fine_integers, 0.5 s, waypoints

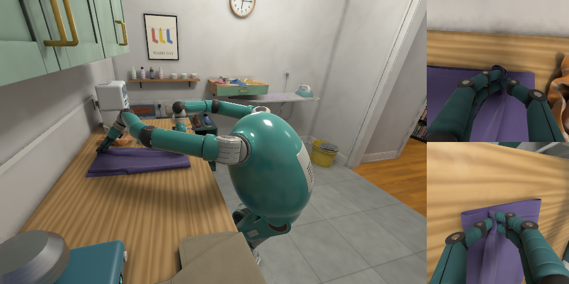R 409 104 917, -32 32 -89, -62 64 45, 1, tips 0 -16 145, 12 2 146, -12 2 146. L 781 327 921, 43 49 -76, 71 -70 -4, 0, tips 0 12 145, 12 -2 145, -12 -2 145. Base. Camera -177 846 1433, 42 -79 -44, -87 -48 3
40908,10408,91690,10806,-26839,-6412,135,0,-1620,14503,1151,212,14598,-1152,239,14630,78093,32739,92065,-24853,-10231,-8979,0,0,1185,14454,1152,-173,14521,-1151,-172,14476,0,0,0

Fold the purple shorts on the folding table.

40875,10373,91506,10771,-26740,-6642,0,0,-417,13901,1151,14,14200,-1151,-60,14230,78035,32702,91736,-24830,-10258,-8998,0,0,279,13952,1151,-74,14321,-1152,-169,14275,-11,13,0
